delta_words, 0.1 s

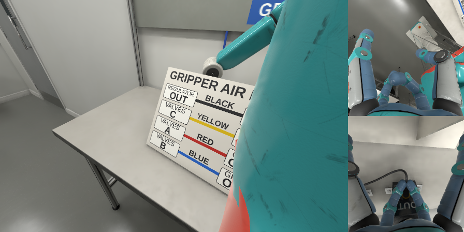R 120 363 521, -7 99 13, -23 -14 96, 89, tips 0 -95 109, 95 0 109, 0 8 124, -7 0 123. L -311 -189 56, 0 100 0, 54 0 84, 50, tips 0 32 123, 73 0 123, 0 -32 123, 17 0 79. Base. Head -57 35. Camera 412, 0 58 82, 100 0 0

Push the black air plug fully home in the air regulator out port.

R right 4 down 1 away 4 tipaway 1 tipright 1 close 15t500499499i500500501m500487493r508500495 L right 1 away 2 tipaway 0 close 1t500500500m500500500r500500500 B500500500
